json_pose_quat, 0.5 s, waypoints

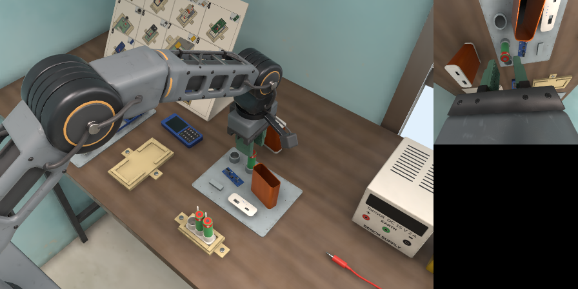R 624 -138 93, 0 0 -100, -100 6 0, 29. Camera 134 -426 732, 52 40 -75, 61 -80 -1
{"arm": {"position": [0.624, -0.138, 0.093], "rotation": [0.001, 0.684, -0.730, 0.000], "gripper": 0.029}}

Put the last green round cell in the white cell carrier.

{"arm": {"position": [0.622, -0.139, 0.066]}}
